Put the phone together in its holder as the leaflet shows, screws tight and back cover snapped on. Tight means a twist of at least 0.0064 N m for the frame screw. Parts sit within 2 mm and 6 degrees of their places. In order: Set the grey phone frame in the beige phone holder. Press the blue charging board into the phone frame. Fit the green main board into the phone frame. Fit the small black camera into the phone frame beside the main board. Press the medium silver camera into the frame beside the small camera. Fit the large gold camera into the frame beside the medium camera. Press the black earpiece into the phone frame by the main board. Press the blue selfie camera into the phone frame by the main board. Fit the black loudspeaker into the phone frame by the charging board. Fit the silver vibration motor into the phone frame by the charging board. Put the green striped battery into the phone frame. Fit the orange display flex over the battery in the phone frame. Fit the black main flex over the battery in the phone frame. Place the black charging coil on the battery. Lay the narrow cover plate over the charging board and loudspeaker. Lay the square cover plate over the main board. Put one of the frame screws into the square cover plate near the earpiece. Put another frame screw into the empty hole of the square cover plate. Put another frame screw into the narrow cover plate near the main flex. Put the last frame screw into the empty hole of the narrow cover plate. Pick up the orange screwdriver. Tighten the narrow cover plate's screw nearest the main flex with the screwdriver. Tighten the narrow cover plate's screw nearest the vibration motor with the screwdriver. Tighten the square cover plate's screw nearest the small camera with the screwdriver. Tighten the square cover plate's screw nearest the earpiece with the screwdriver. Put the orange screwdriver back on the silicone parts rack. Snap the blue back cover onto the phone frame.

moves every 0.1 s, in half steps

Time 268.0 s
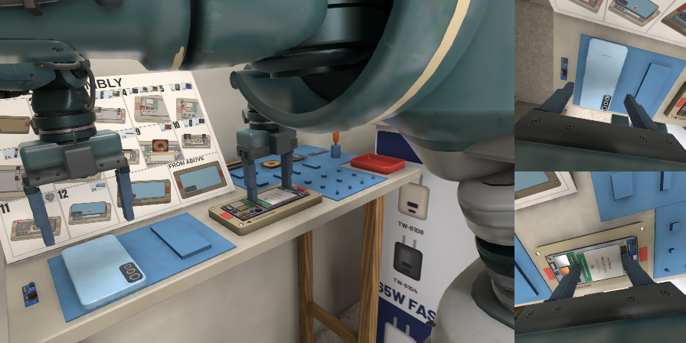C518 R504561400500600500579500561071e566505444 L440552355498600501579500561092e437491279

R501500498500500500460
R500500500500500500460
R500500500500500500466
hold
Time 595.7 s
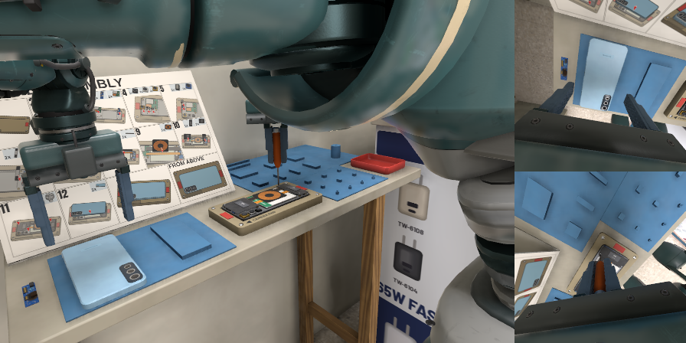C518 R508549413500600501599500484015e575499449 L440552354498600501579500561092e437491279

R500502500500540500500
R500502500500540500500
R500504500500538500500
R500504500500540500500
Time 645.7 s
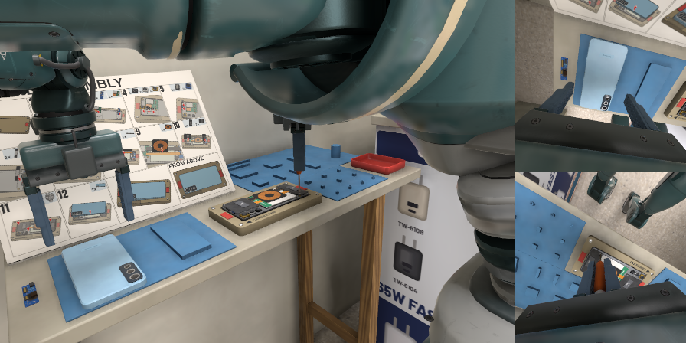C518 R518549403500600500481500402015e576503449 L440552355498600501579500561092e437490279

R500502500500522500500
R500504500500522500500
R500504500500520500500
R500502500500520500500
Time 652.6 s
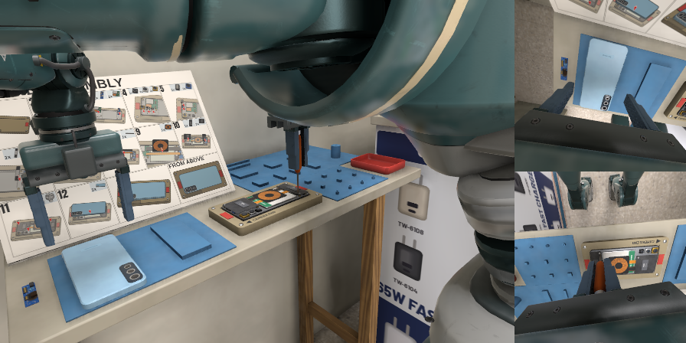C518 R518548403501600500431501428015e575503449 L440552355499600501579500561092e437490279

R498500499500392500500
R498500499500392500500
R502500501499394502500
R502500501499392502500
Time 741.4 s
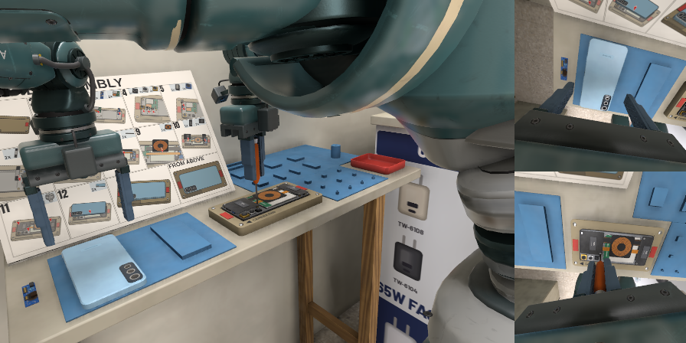C518 R497549390499600500556500583015e555493439 L440552355498600501579500561092e437489279

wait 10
R499502502
hold
hold
hold
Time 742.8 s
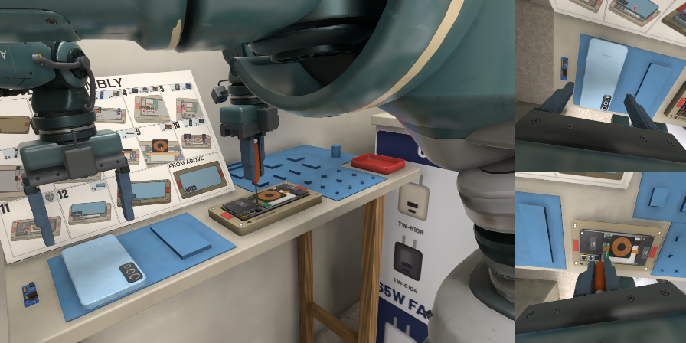C518 R497549390499600500556500583015e555493439 L440552355498600501579500561092e437489279

R500502500
hold
R500500500
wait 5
R502502501
hold
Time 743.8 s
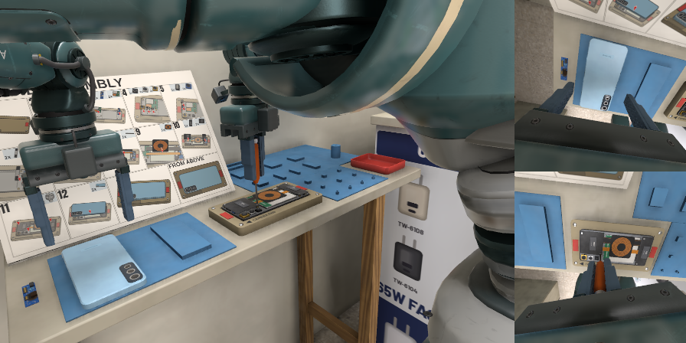C518 R497549390499600500556501583015e555493439 L440552354498600501579500561092e437489279

R499502502
hold
hold
hold
R498500499
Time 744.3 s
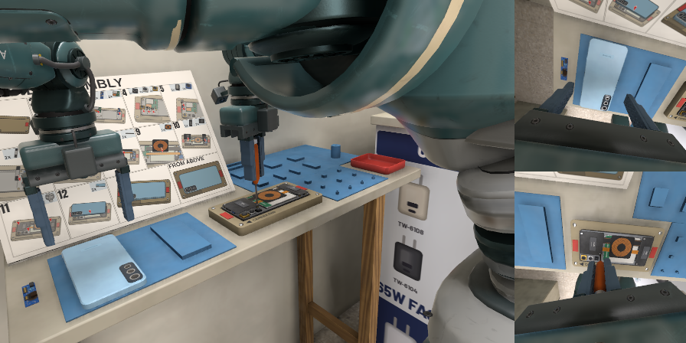C518 R497549390499600500556500583015e555493439 L440552355498600501579500561092e437489279

hold
hold
R501500498
hold
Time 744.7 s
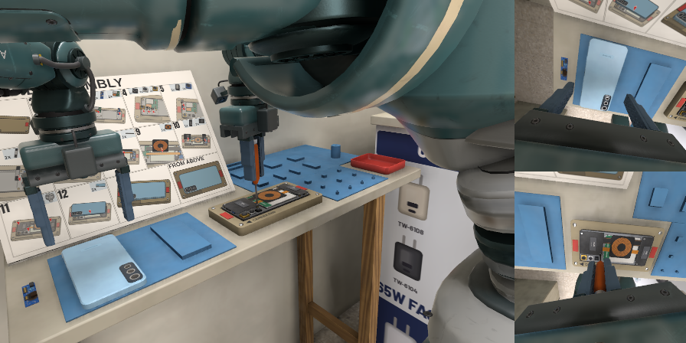C518 R497549390499600500556500583015e555493439 L440552355498600501579501561092e437489279

hold
hold
R503502500
R502502501
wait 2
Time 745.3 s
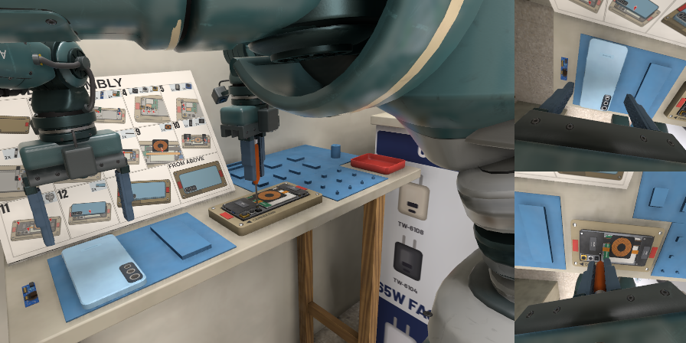C518 R497549390499600500556501583015e555493440 L440552355498600501579500561092e437489279

R499502502
hold
R499500502
hold
hold
R500500500
hold
R500502500
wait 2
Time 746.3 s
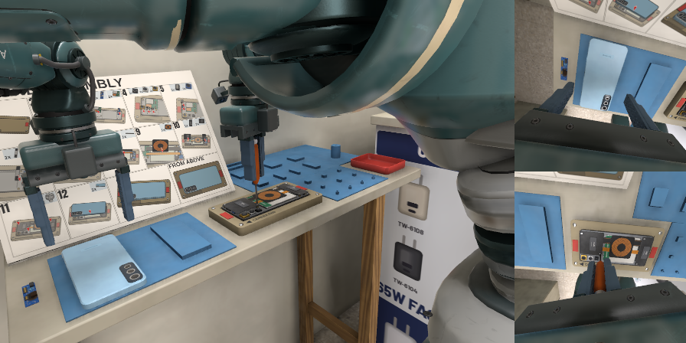C518 R497549390499600500556500583015e555493439 L440552355498600501579500561092e437489279

hold
hold
R500500500
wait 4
R500502500
hold
R500504500500508500500
R500504500500524500500
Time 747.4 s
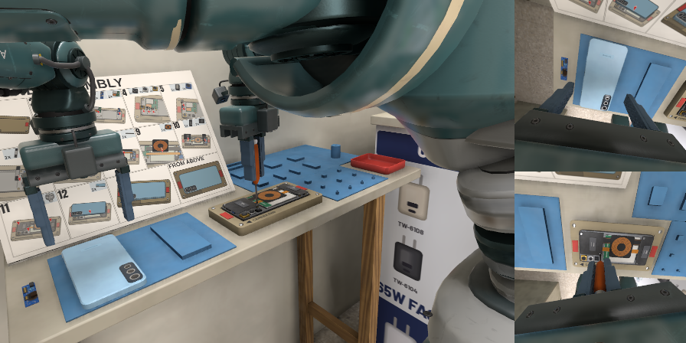C518 R497549390499600500558500582015e555493439 L440552355498600501579501561092e437489279

R500504500500534500500
R500504500500538500500
R500502500500540500500
R500502500500540500500
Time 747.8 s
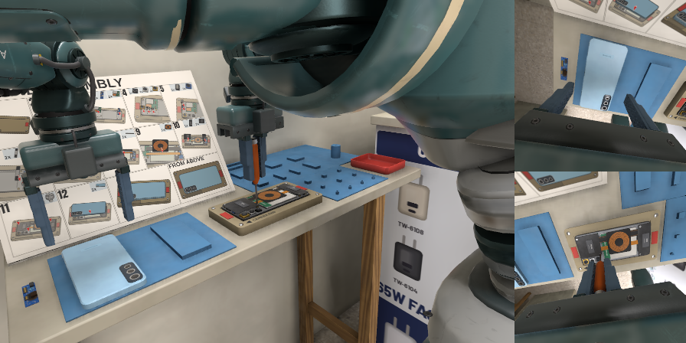C518 R497549390499600501579500561015e555493439 L440552355498600501579501561092e437489279

R500504500500540500500
R500502500500540500500
R500502500500540500500
R500504500500540500500
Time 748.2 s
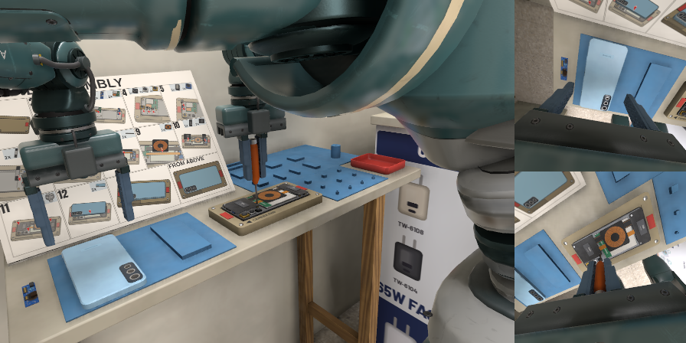C518 R497549390500600501592500539015e555494439 L440552355498600501579500561092e437489279

R502504501499540502500
R502502501499538502500
R500502500500538500500
R500504500500540500500
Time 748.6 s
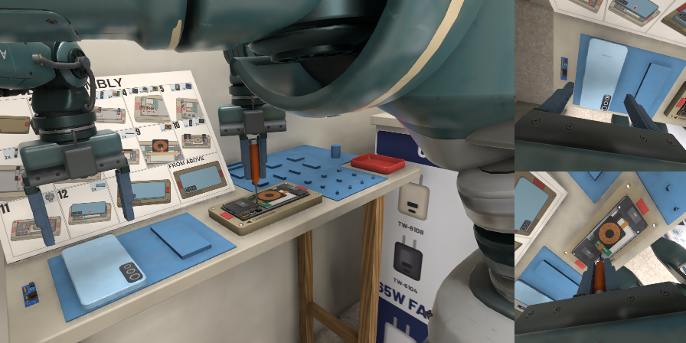C518 R496549391500600501600500508015e555494439 L440552355498600501579501561092e437489279

R500504500500540500500
R500502500500540500500
R500502500500540500500
R500504500500538500500
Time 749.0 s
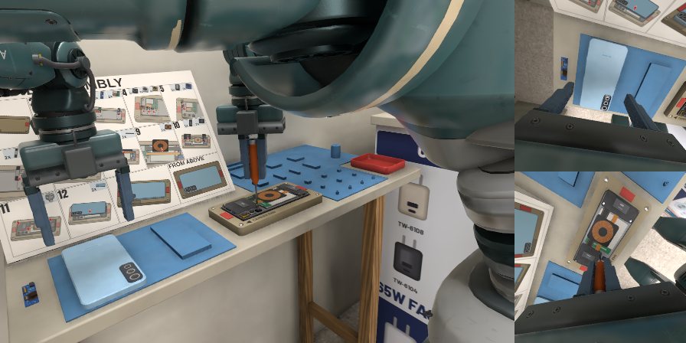C518 R496549391500600501598500479015e555495439 L440552355498600501579500561092e437489279

R500504500500538500500
R500502500500540500500
R500502500500540500500
R500504500500538500500
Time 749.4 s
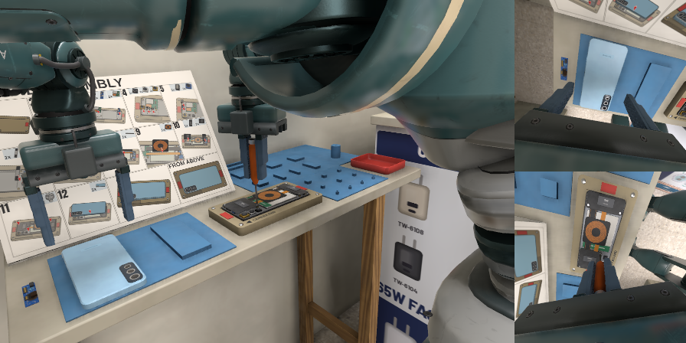C518 R496549391500600501588500452015e555495439 L440552355498600501579501561092e437489279

R500502500500538500500
R500502500500540500500
R500502500500540500500
R501502498502538501500
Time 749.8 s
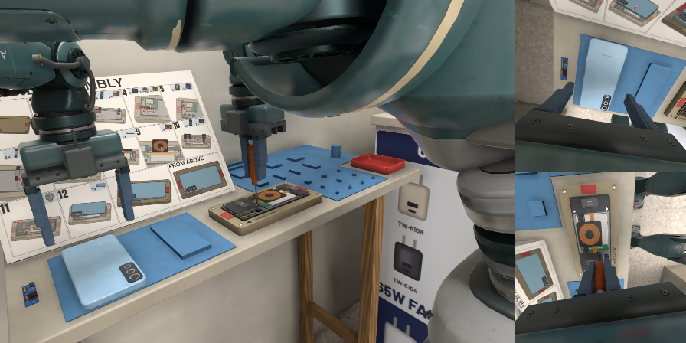C518 R496549391501600501571500429015e555496439 L440552355498600501579500561092e437489279

R501502498502538501500
R500504500500538500500
R500504500498540499500
R500502500500540500500
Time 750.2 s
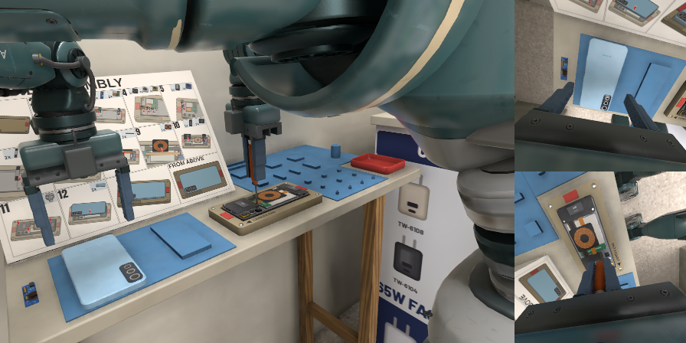C518 R496549392501600501548500412015e555496439 L440552355498600501579501561092e437489279

R500502500500538500500
R500502500500538500500
R500504500500538500500
R500504500500540500500
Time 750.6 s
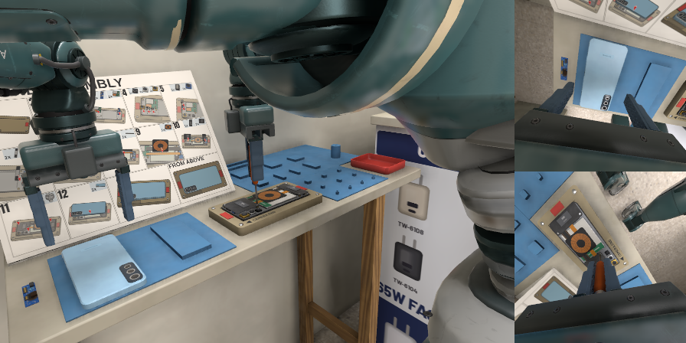C518 R496549392501600500521500402015e555497439 L440552354498600501579501561092e437489279

R500502500500540500500
R500502500500540500500
R500502500500538500500
R500502500500538500500
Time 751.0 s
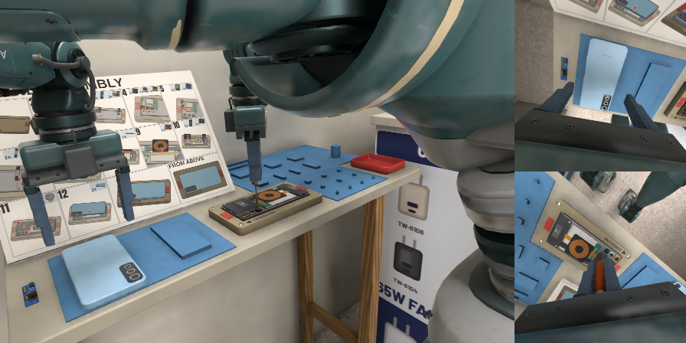C518 R497549392501600500492500400015e555498439 L440552355498600501579500561092e437489279

R500502500500538500500
R500502500500538500500
R501504498502538501500
R501502498502540501500
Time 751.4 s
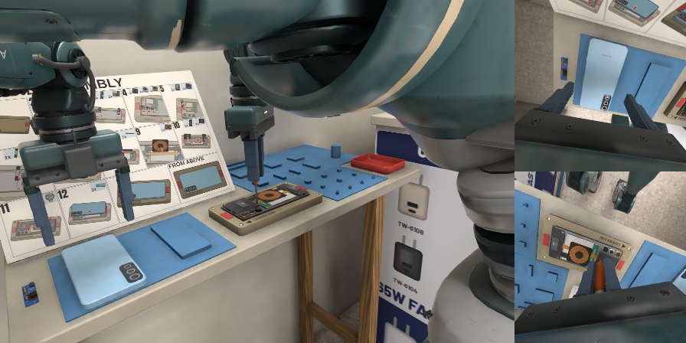C518 R497549392500600500465500406015e555499439 L440552355498600501579500561092e437489279

R501502498500540500500
R500504500498538499500
R500504500498538499500
R501502498500538500500
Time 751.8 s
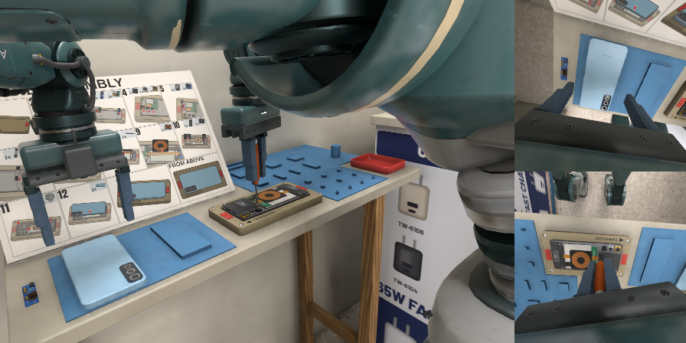C518 R497549392500600500439500420015e556500439 L440552355498600501579500561092e437489279

R500502500501538498500
R500502500500540497500
R500504500498540499500
R500502500500538500500
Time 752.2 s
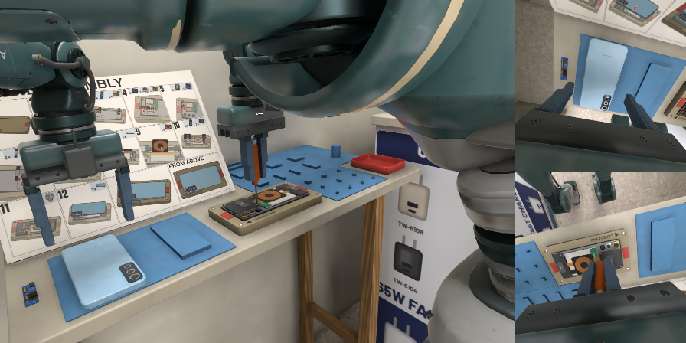C518 R497549392500600500419500441015e555500438 L440552355498600501579500561092e437489279

R500502500500538500500
R500502500500538500500
R500504500500538500500
R500504500500538500500
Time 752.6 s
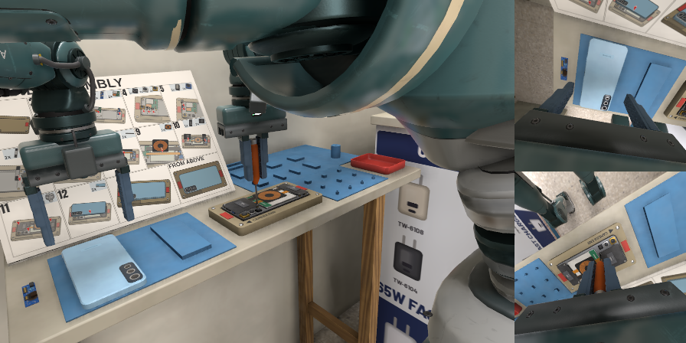C518 R498549392500600499406500466015e555501438 L440552354498600501579500561092e437489279

R500502500500540500500
R500502500500540500500
R498502499501538498500
R498504499501538498500
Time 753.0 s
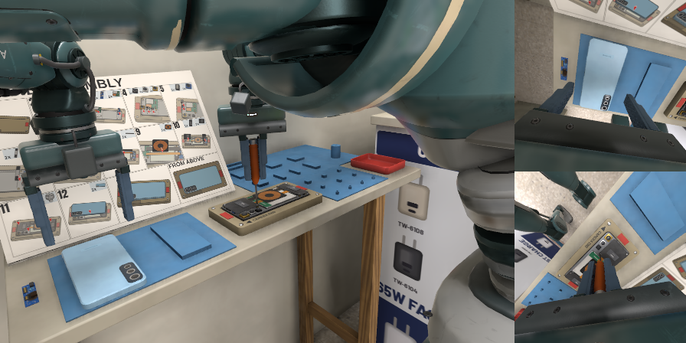C518 R498549392500600500400500491015e555502438 L440552355498600501579501561092e437489279

R500502500500538500500
R502502501499538502500
R500502500498538499500
R500502500498540499500
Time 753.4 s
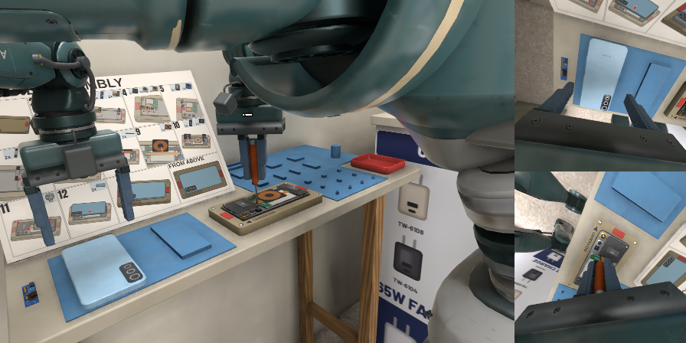C518 R498549392500600499403500522015e555503438 L440552355498600501579500561092e437489279

R500504500500540500500
R500504500500538500500
R500502500500538500500
R500502500500538500500
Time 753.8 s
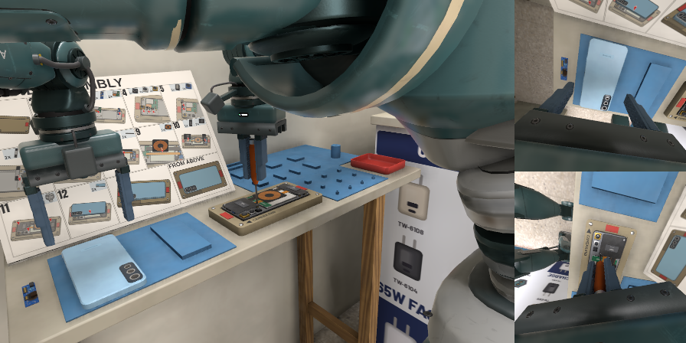C518 R498549391499600499413500549015e555505437 L440552355498600501579500561092e437489279

R500502500500530500500
R500502500500516497500
hold
R501504498500500500500
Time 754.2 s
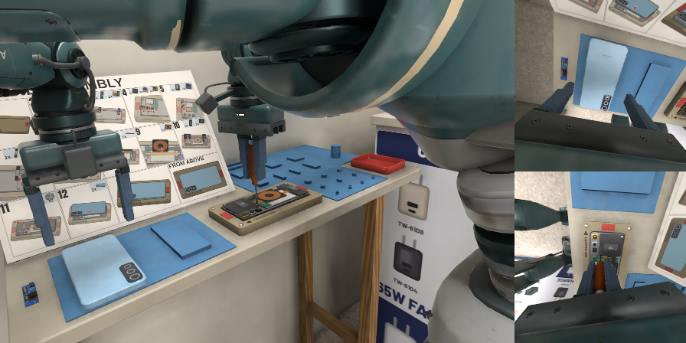C518 R498549391500600499419500558015e555505437 L440552355499600501579500561092e437489279

hold
hold
hold
R500500500
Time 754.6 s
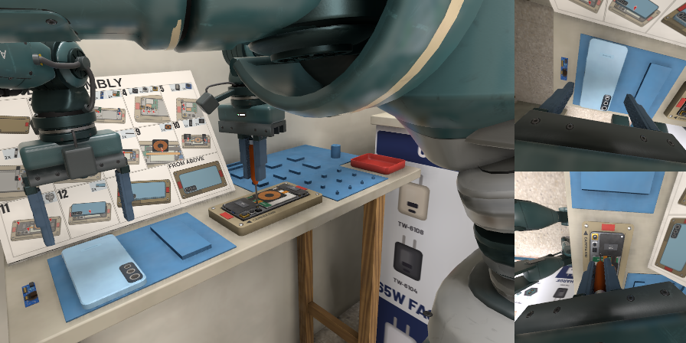C518 R498549391499600500419500559015e555505437 L440552355498600501579500561092e437489279

hold
R500498500
R500496500500492500500
R500496500500454500500
